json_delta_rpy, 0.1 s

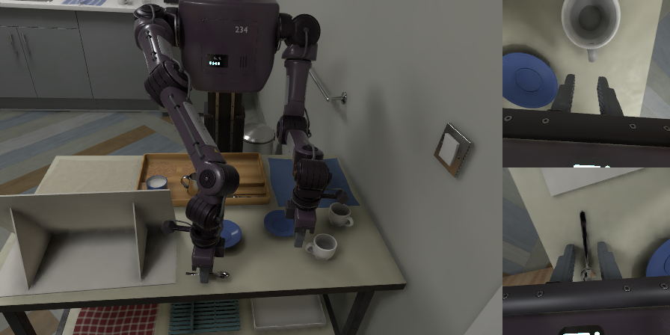R 624 -61 13, -1 0 -100, -99 12 1, 29. L 562 179 67, 0 0 -100, 99 -13 0, 30. Base. Camera 1207 -46 758, -81 11 -58, 8 99 7

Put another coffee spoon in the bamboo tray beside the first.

{"right": {"grip": 0.21}}
